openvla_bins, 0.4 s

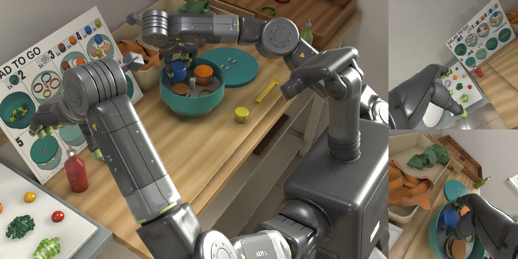R -47 -178 1352, -3 70 71, 62 -54 56, 44, tips 15 16 124, 24 75 126, 6 75 125, -10 42 56, -22 42 51. L -220 19 854, -2 70 71, 80 44 -41, 96, tips 15 12 123, 21 -106 124, 4 -106 125, -13 -107 122, -28 -104 102. Base. Camera 962, 2 -70 -71

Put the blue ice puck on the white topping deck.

128 129 129 128 128 128 78 128 128 128 127 128 128 129 129 129 128 128 128 128 128 128 128 128 128 128 128 128 255 128 128 128 128 128 128 128 128 128 128 128 128 128 128 128 128 128 128
